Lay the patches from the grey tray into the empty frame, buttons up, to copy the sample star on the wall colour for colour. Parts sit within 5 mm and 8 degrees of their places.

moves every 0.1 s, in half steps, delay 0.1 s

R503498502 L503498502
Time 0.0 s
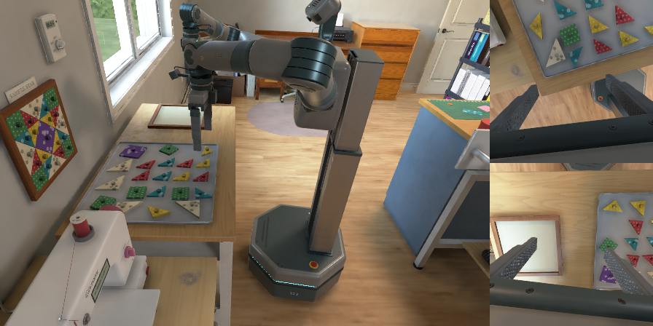C534 R445612591500600500487500401128e485580657 L471622463500600500513500599128e537543410

B500500503
B502501513
B503503526
B505504539
B506505550
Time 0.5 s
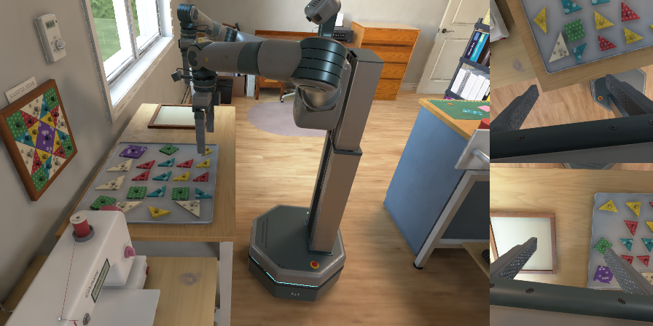C534 R442613581500600500493500400128e478580649 L476622455500600500507500600128e545543406

B507506561
B508507569
B509508575
B509508579
B509509581
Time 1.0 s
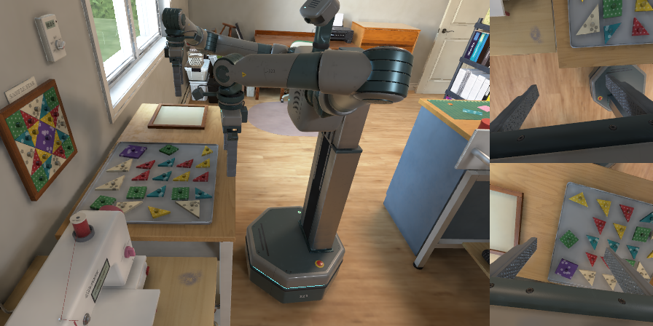C534 R436613539500600500518500402128e454580614 L500622426500600500482500598128e579543395

B509509581
B509508577
B508507571
B508506564
B507506554
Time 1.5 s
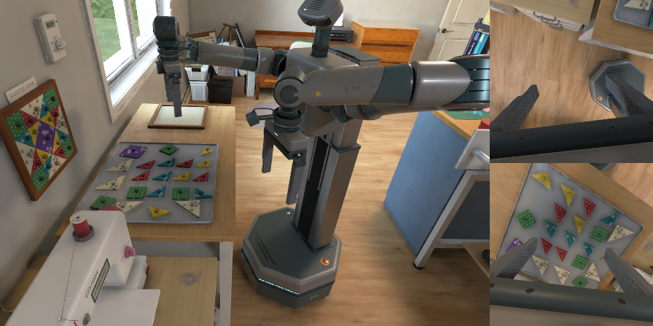C534 R441612494500600501543500410128e439580572 L533622402500600500457500590128e617543393

B505504543
B503503530
B502501517
hold
hold
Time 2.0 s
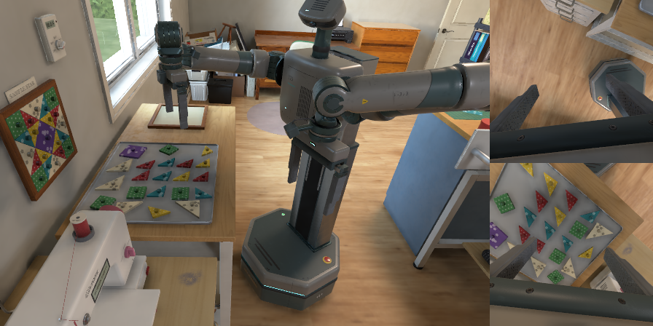C534 R446612479500600501551501414128e437580556 L546622395500600500448500586128e631543395

hold
hold
hold
L502498501
hold
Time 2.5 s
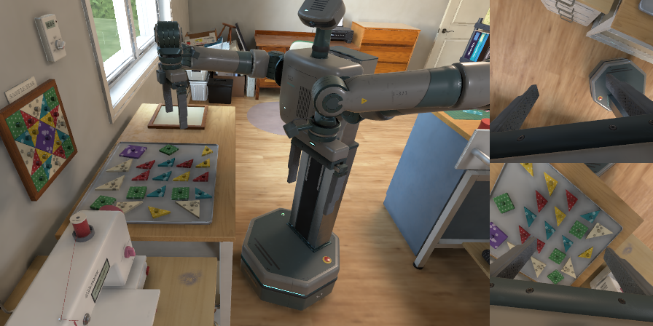C534 R446612479500600500551500414128e437580556 L546622395500600500449500586128e630543395

hold
R501506503500500500483
R503516499500500500467e500500500
R502534497e499494506
R501550494500498500482e498492512
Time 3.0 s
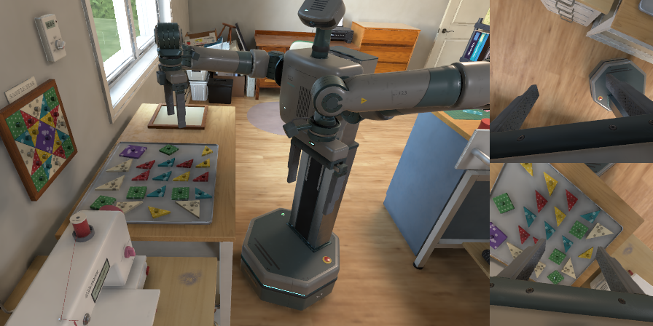C534 R446615479500600500551500414095e437580557 L546622396500600500449500586128e630543395

R500570491e498490512
R500586488498496499483e497496514
R499602486e496516507
R501614487497496501484
R503620483
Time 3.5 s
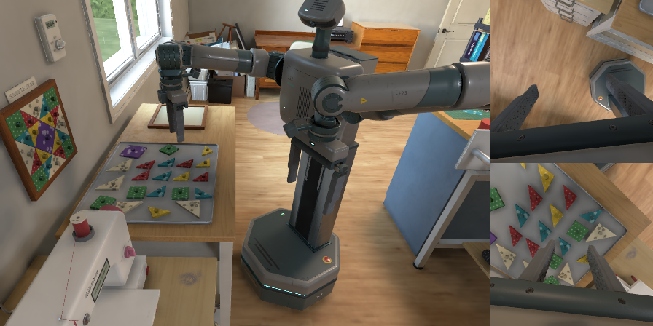C534 R446632476500600500553500415045e436580559 L546622396500600500449500586128e630543395

R503620483499496502483
R501622482
R501626482498496499500
R500630484498496499500
R502630485
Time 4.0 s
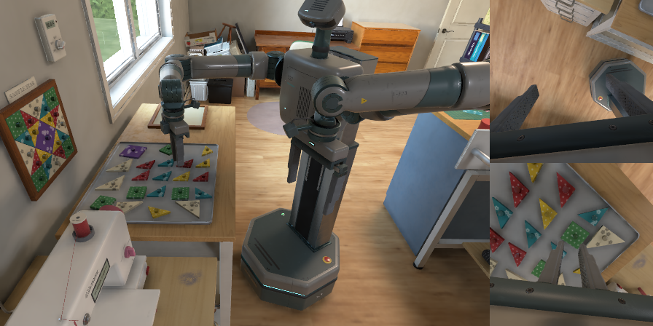C534 R446658472500600500555500417028e436595556 L546622396500600500449500586128e630543395

R502616488
R502600492499498502500
R500574496
R501550498
R500526500
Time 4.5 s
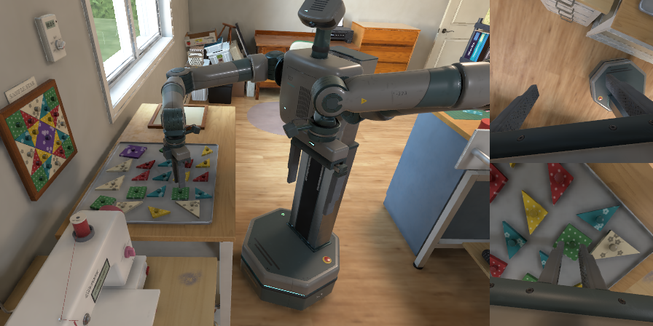C534 R446677470500600500556500417028e437606554 L546622396500600500449500586128e630543395

hold
hold
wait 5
R501496503
hold
hold
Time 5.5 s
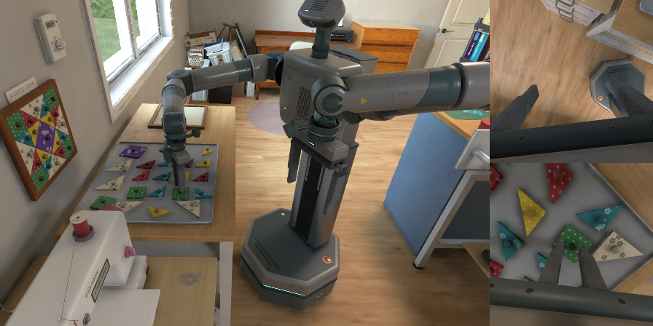C534 R446679469500600500556500417028e437607554 L546622396500600500449500586128e630543395

R501508503
R502520501
R502526501
R500524500
R500516500
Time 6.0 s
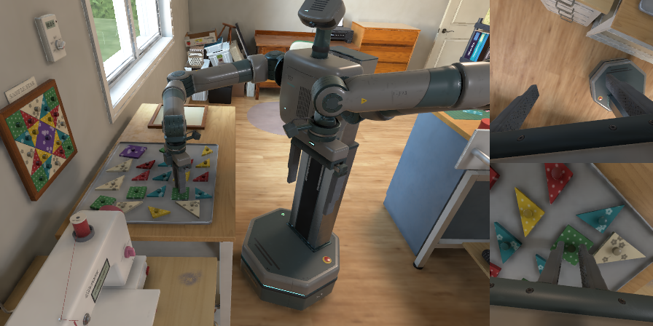C534 R446682469500600500556500417028e438609554 L546622396500600500449500586128e630543395

hold
hold
R501500503
R501500503500500500479
hold
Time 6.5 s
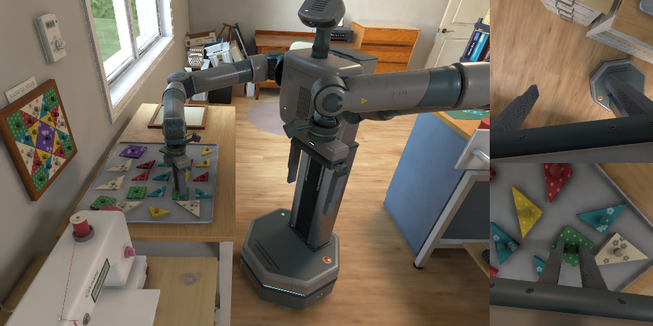C534 R446684469500600500556500417016e438609554 L546622396500600500449500586128e630543395

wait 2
R501494503
R501484503
R502468505
R501454507
R497446517500502500500
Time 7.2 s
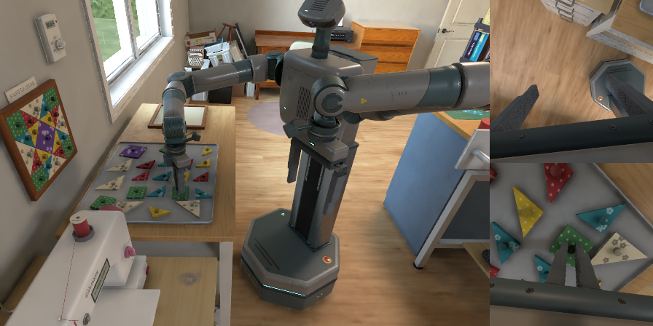C534 R446681469500600500556500417014e438607554 L546622396500600500449500586128e630543395

R491444534500508500500
R486452558500514500500
R479462584500520500500
R471474610500526500500
R467486630501530498500
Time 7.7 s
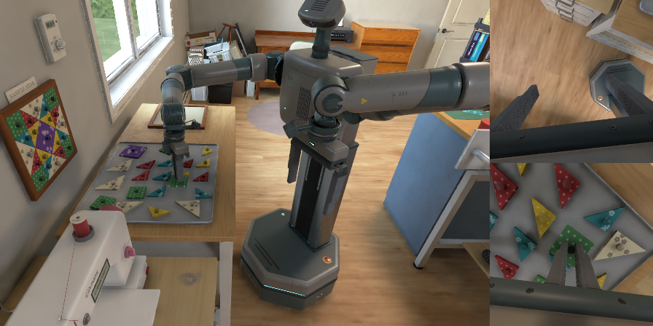C534 R444672478499600500550500413014e434603566 L546622395500600500449500586128e630543395

R463494642501534498500
R461498648501534498500
R461500650501534498500
R461500650501536498500
R461498648501536498500
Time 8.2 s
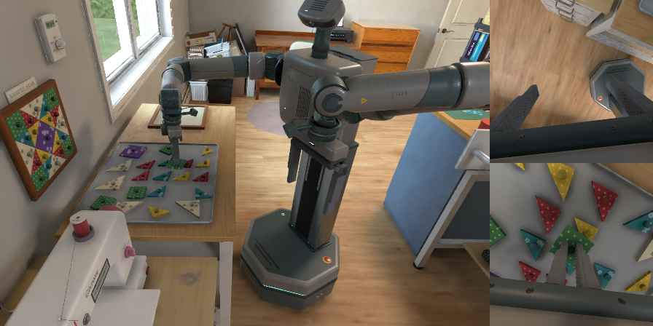C534 R436671506500600500528500404014e432603595 L546622396500600500449500586128e630543395

R461498648500536500500
R460498647500536500500e528492635
R460500647502534501500e535486636
R460500647503534499500
R461500648501534498500
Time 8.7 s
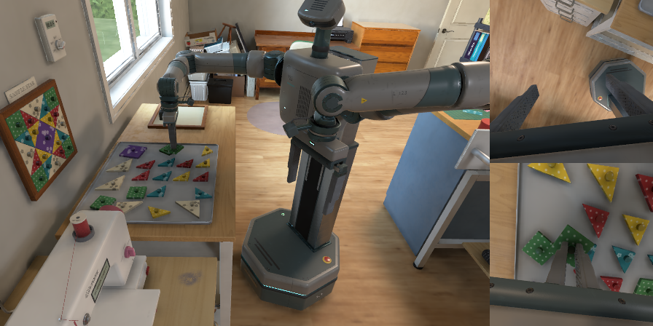C534 R427671536500600499504499400014e437601623 L546622396500600500449500586128e630543395

R461498648500536500500
R461498650500536500500
R461498648502536501500
R460498647502536501500
R460498647502536501500
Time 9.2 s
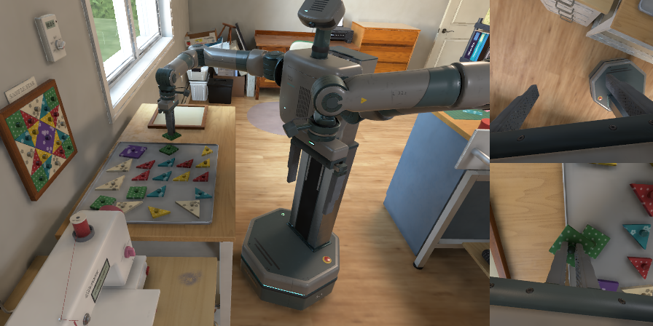C534 R419671565500600500479500402014e449600647 L546621396500600500449500586128e630543395

R459498649500536500500
R461498650500534500500e566482580
R461498648500534500500
R461496645502536501500
R461498645502536501500
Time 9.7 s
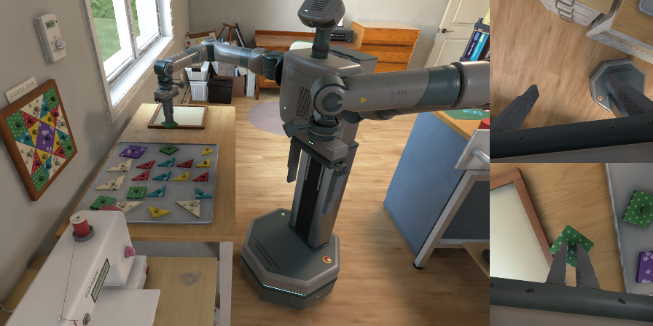C534 R410671594500600499456499410014e463597664 L545621396500600500449500586128e630543395

R461498645502536501500
R462496646502534501500
R462494646502534501500
R464496647502536501500
R464500647502536501500
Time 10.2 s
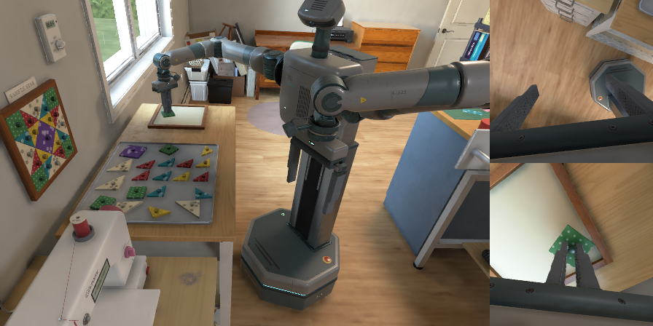C534 R402671624500600500436500424014e472595672 L545621396500600500449500586128e630543395

R462504646502536501500
R464508640502534501500
R467512630502532501500
R473518615502528501500
R476518597501522503500
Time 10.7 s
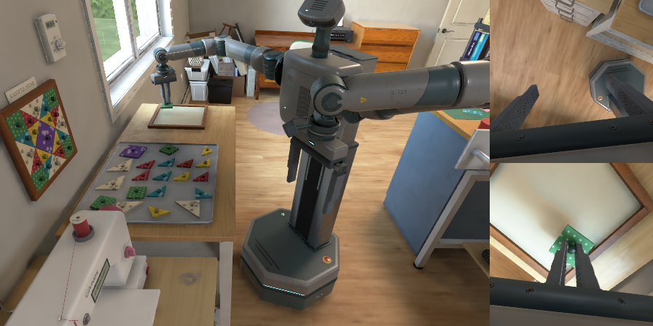C534 R394672652501600500419500441014e475595675 L545621396500600500449500586128e630543395

R483518573501518503500
R489514549
R493508528502508501500
hold
hold
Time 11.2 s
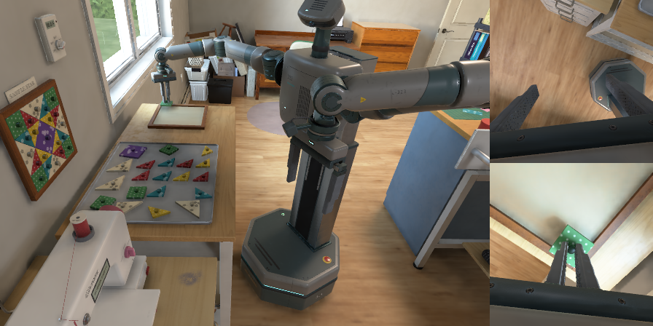C534 R391676664500600500413500450014e475595674 L545621396500600500449500586128e630543395

R502498501502500501500
hold
hold
R501496494
R500498488
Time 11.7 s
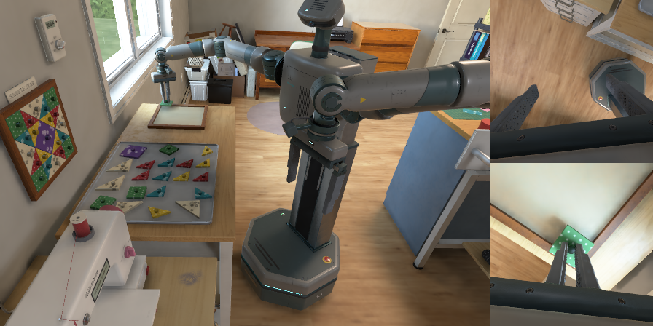C534 R391676665500600500413500450014e475595674 L545621396500600500449500586128e630543395

R498506487
R499514490
R500522496
R500526500
R498522503
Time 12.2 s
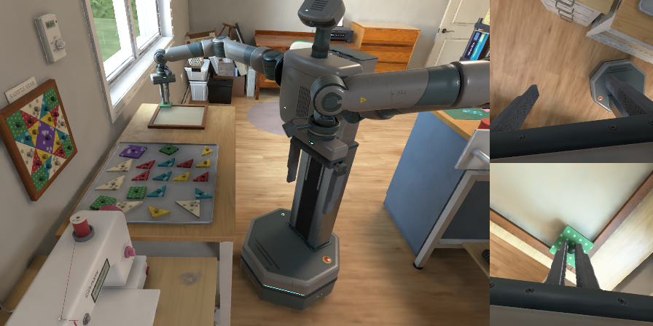C534 R390679663500600500413500450014e473596673 L545621396500600500449500586128e630543395

R496516507
R497508505
R498506503500500500515
R499502502500500500514
hold
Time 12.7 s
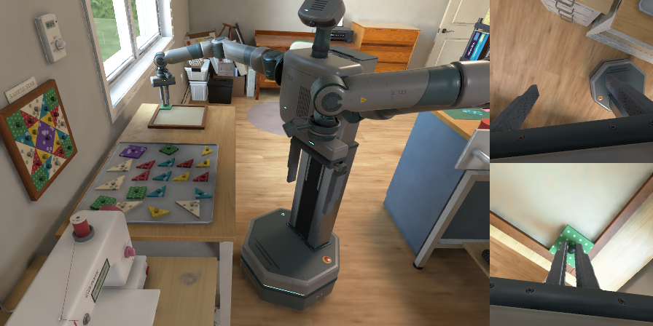C534 R390682663500600500413500450014e472597672 L546622396500600500449500586128e630543395

hold
hold
hold
hold
R503488499
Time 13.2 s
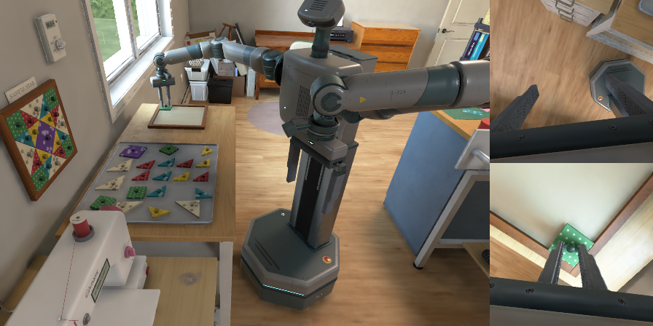C534 R389682664500600500413500450028e472597672 L545621396500600500449500586128e630543395

R503480499
R502466497
R503456490
R506452476
R507454458500498500500
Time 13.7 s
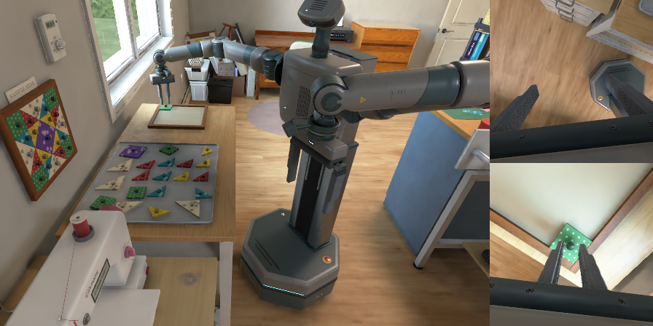C534 R389676662500600500413500450028e473596673 L545621396500600500449500586128e630543395

R508462431
R508472406500496500500
R509482381500496500500
R510490366500496500500e472500480
R513496356500496500500e464502473
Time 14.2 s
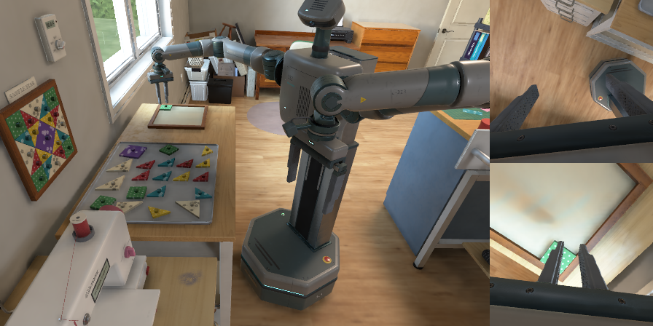C534 R391671644500600501414500448028e471596671 L545621396500600500449500586128e630542395

R515498353500494500500e459502466
R514498355
R513496356498496499500
R513496356498496499500
R513498356498496499500
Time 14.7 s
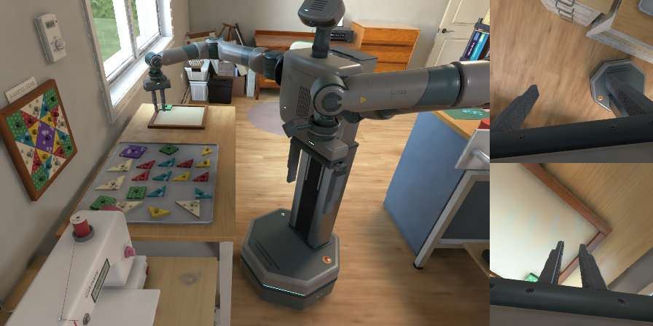C534 R393671615500600501416500446028e463597664 L545622396500600500449500586128e630543395

R514498355498494499500
R514498355
R515498353500494500500e440508423
R513498352e437502415
R513498352499496502500e439506409
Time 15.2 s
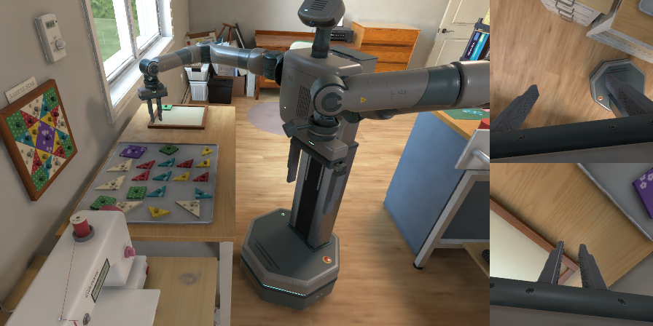C534 R395671586500600501418500443028e451599650 L545621396500600500449500586128e630542395

R513498352497496501500e440506403
R512496354497496501500
R513498356498494499500
R513498356
R516498356500494500500
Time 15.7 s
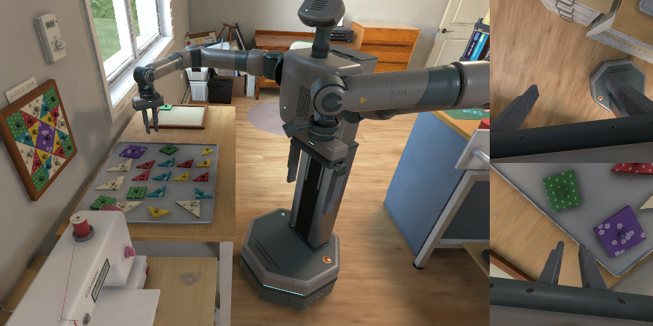C534 R398671556500600500420500441028e440600630 L545622396500600500449500586128e630543395

R517500354
R516500356499496502500
R514500355499496502500
R513498356499496502500
R512498355499494502500
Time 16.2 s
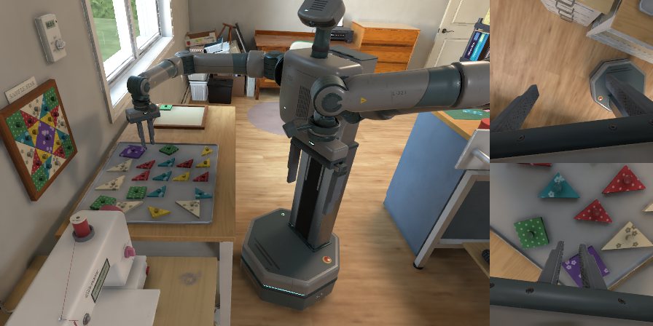C534 R401672527500600501421500438028e433602605 L546622396500600500449500586128e630543395

R512498355
R512498355499496502500
R512496355499496502500
R512500355497496501500
R512506358497494501500
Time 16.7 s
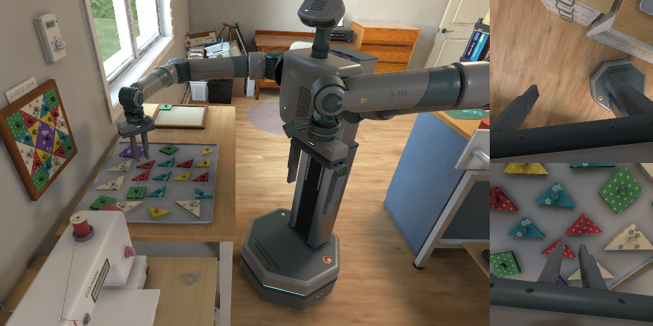C534 R403671497500600501423501436028e432602577 L546622396500600500449500586128e630543395

R513516365
R511522378499496502500
R510528400
R507530422499498502500
R505526446499498502500
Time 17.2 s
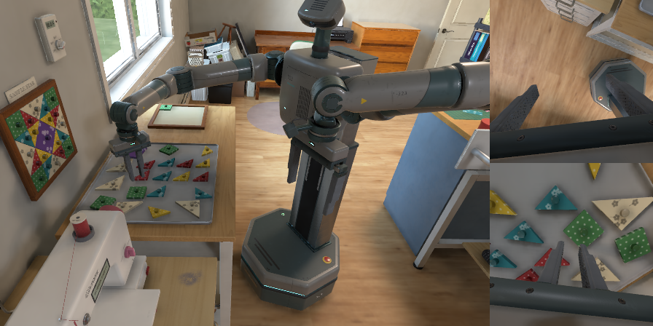C534 R405676473500600501425501434028e438604552 L546622395500600500449500586128e630543395

R502520464
R501510482
hold
hold
hold
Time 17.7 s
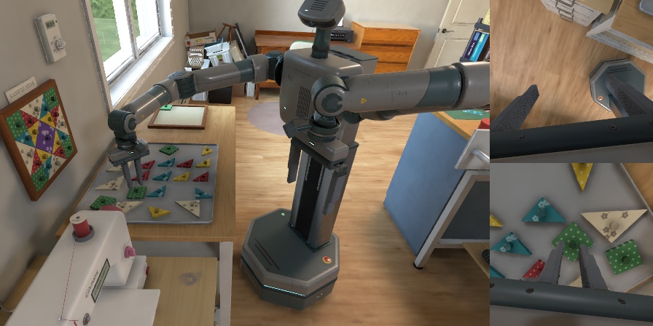C534 R405679468500600500425500433028e440606546 L546622396500600500449500586128e630543395

R502510501
R502520497
R502526497
R501524498
R501516503
R501510503
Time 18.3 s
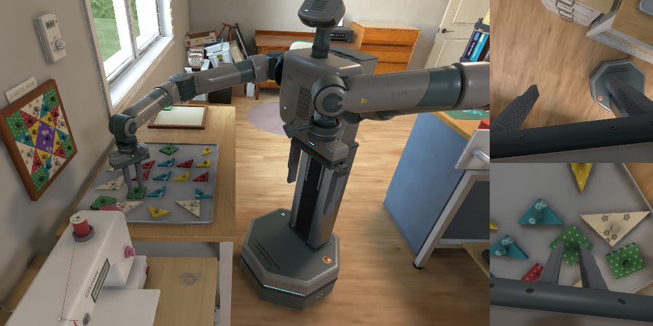C534 R405683468500600500425500433028e441608545 L546622395500600500449500586128e630543395

hold
hold
hold
R501498503500500500479
hold
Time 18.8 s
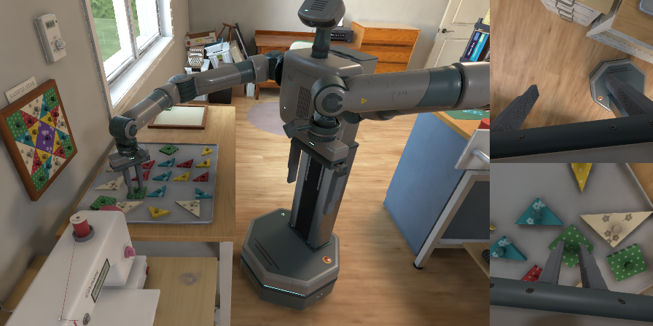C534 R405684468500600500425500433017e441608544 L546622396500600500449500586128e630543395

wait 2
R503496504
R503488504
R503476504
R502460505
R501448510
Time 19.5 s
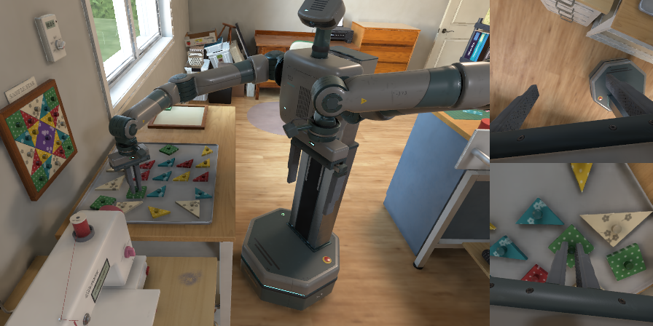C534 R405682468500600500425500433014e441607545 L546622396500600500449500586128e630543395

R499444527
R497446546
R496456573
R492466596
R490480620
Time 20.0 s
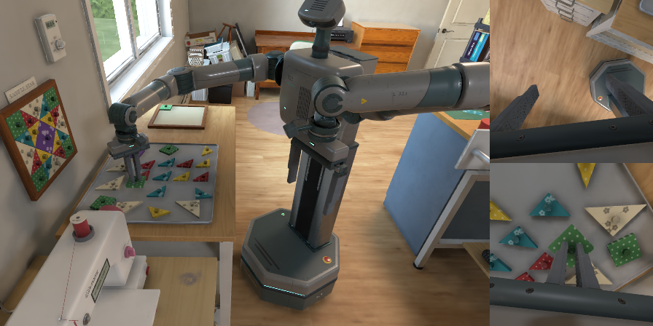C534 R404672475499600500425500433014e436602557 L546622395500600500449500586128e630543395

R489490636
R489496643
R492498646501502498500e484494635
R492498646
R491498648
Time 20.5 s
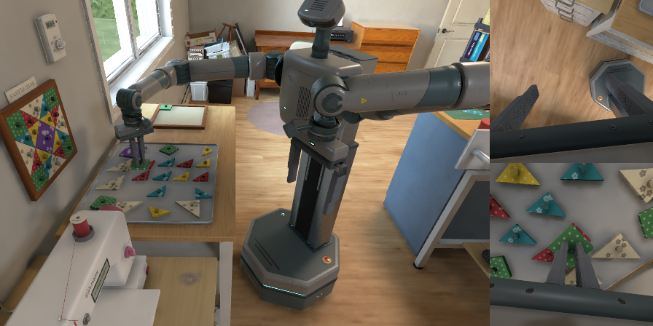C534 R402671501499600500425499434014e431601585 L546622396500600500449500586128e630543395

R489498647
R487498648
R489498647501502498500
R489500647
R491500648
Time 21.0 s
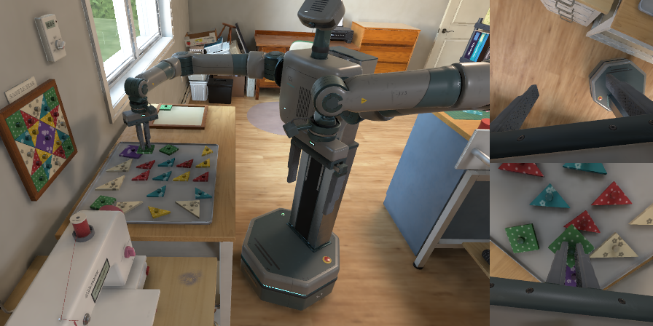C534 R399671531499600500425500434014e434601611 L546622396500600500449500586128e630543395

R490500646
R490498646500502500500
R490496646
R489496647
R489496647e550490596
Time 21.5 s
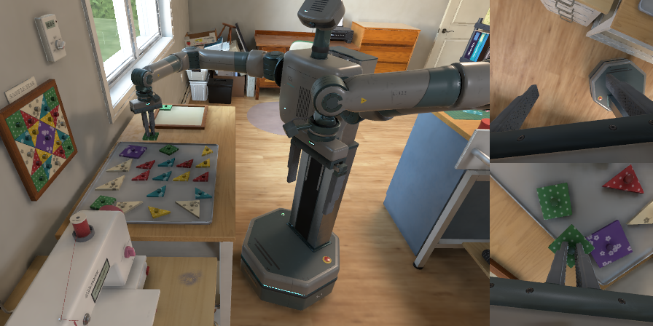C534 R397671560499600500424500435014e442600635 L546622396500600500449500586128e630543395

R489498647e551486590
R489500647501502498500
R489502647
R489504643
R491510637
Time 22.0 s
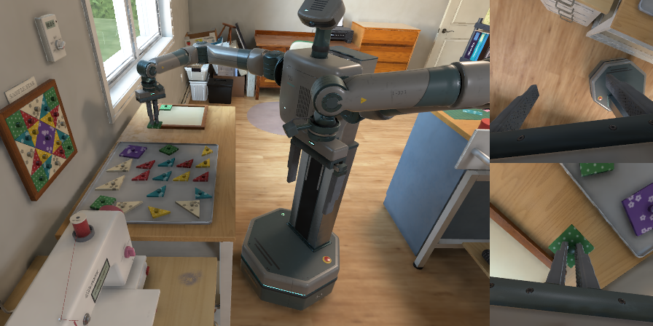C534 R394671589500600500423500436014e453598653 L546622396500600500449500586128e630543395

R493516624502502501500
R495518605
R496518585
R498514558
R499510538
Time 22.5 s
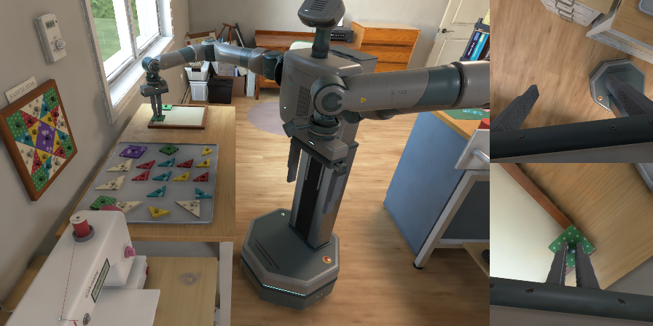C534 R392674611500600500423500436014e461598662 L545621396500600500449500586128e630543395

hold
R501502510
hold
R502498501
hold
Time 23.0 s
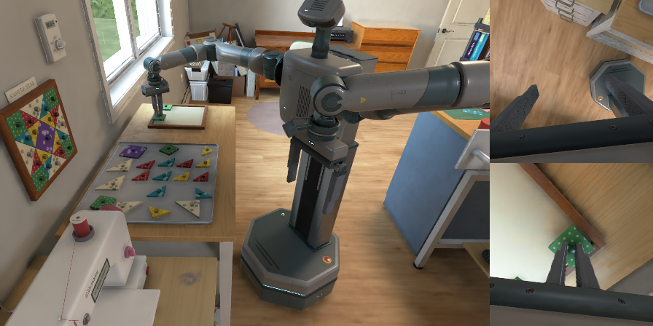C534 R392676615500600501423500436014e462598663 L545622396500600500449500586128e630543395

hold
hold
hold
R504498497
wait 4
R503508499
R502520501
R502528501
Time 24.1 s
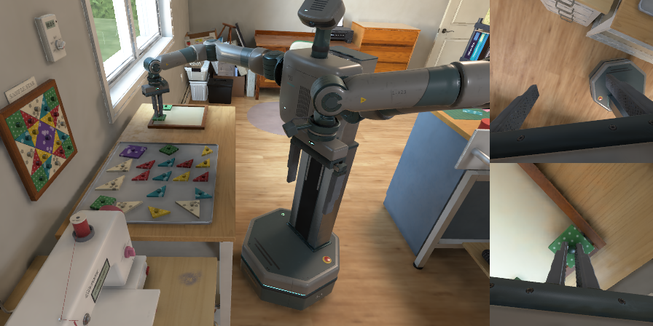C534 R392676615500600501423501436014e462598663 L545621396500600500449500586128e630543395

R502530501
R499524497499500502500
R498516495
R497510494
R499506497500500500514
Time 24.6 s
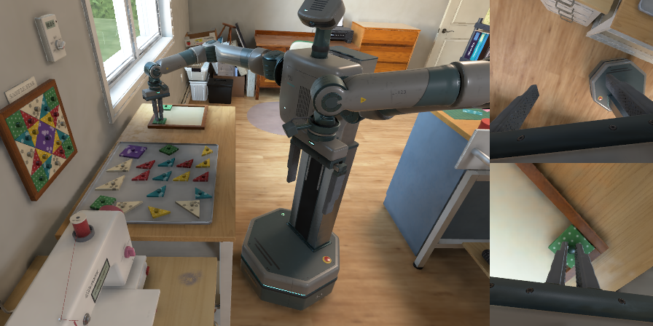C534 R392682614500600500423500436014e461600662 L545621396500600500449500586128e630543395

hold
hold
hold
R502496501
R502488501
R502478501
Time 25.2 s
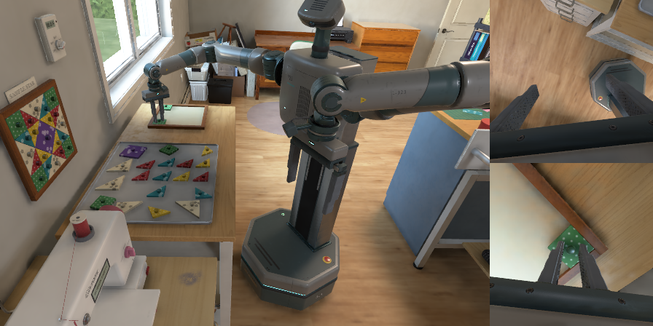C534 R391683614500600500423500436028e461600661 L545622396500600500449500586128e630543395

R502466497
R505456491500502500500
R510452478500506500500
R516454463500510500500
R526462441500516500500
